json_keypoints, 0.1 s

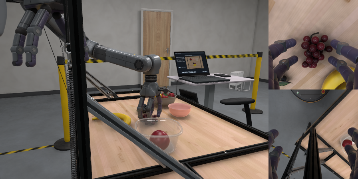R 452 31 348, 0 0 -100, 0 100 0, 151, tips 22 -87 176, 22 87 176, -22 87 176, -22 -87 176. L 515 531 32, 0 0 -100, -8 -100 0, 75, tips 22 47 176, 22 -47 176, -22 -46 176, -22 47 176. Camera 858 -335 374, -44 87 -22, 90 44 -1
{"right": {"points": [451.7, 30.6, 468.2, 451.7, -55.1, 348.3, 451.6, 116.2, 348.2], "thumb": [22.1, -87.4, 176.0], "index": [22.1, 87.2, 176.1], "middle": [-22.1, 87.2, 176.1], "ring": [-22.1, -87.2, 176.1]}, "left": {"points": [515.5, 530.7, 152.2, 511.0, 483.7, 32.1, 519.0, 578.7, 32.4], "thumb": [22.4, 47.1, 176.3], "index": [22.1, -47.5, 176.1], "middle": [-22.1, -46.4, 175.7], "ring": [-22.1, 47.0, 176.3]}}

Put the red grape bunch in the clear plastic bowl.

{"right": {"points": [451.6, 30.8, 468.3, 451.6, -54.9, 348.3, 451.6, 116.4, 348.2]}, "left": {"points": [513.8, 530.0, 154.0, 509.7, 487.8, 33.8, 516.9, 573.1, 34.1], "thumb": [22.4, 42.1, 176.3], "index": [22.1, -42.5, 176.1], "middle": [-22.1, -41.4, 175.7], "ring": [-22.1, 42.0, 176.3]}}
